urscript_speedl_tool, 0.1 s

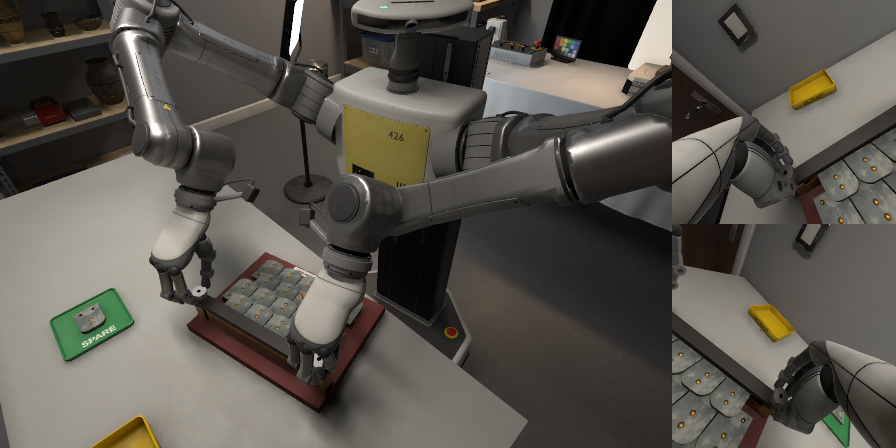R -257 502 438, 0 100 1, -49 0 -87, 17, tips 16 34 134, 26 68 135, 6 67 135, -11 47 60. L -42 500 301, 1 100 0, 49 -1 87, 18, tips 16 -34 134, 25 -68 135, 6 -68 135, -11 -47 60. Base. Camera 589, -2 64 77, 100 4 0

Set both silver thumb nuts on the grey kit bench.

speedl(in_tool([-0.003, 0.003, -0.007, 0.00, 0.00, 0.00]), a=5) # right
rq_move(250) # right
set_thumb([0.000, 0.000, 0.000]) # right
set_index([0.000, 0.000, 0.000]) # right
set_middle([0.000, 0.000, 0.000]) # right
set_ring([0.000, 0.000, 0.000]) # right
speedl(in_tool([0.002, 0.004, -0.014, 0.00, 0.00, 0.00]), a=5) # left
rq_move(248) # left
set_thumb([0.000, 0.000, 0.000]) # left
set_index([0.000, 0.000, 0.000]) # left
set_middle([0.000, 0.000, 0.000]) # left
set_ring([0.000, 0.000, 0.000]) # left
set_base([0.000, 0.000, 0.00])
